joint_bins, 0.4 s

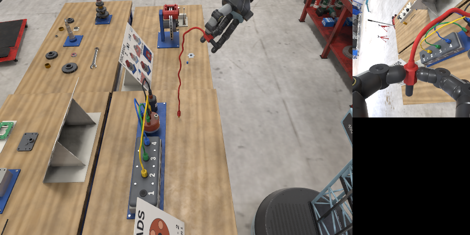R joints 92 31 61 108 43 46 53, 673 -287 1422, 70 50 -51, -14 -60 -79, 14, tips 0 -20 158, 30 95 176, 0 17 161, -30 94 176. Torso joints 709. Camera 721 516 1928, 6 -64 -77, -100 -6 -3

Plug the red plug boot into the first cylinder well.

163 143 179 169 188 55 66 1 128 128 128 128 128 128 128 128 128 128 128 128 128
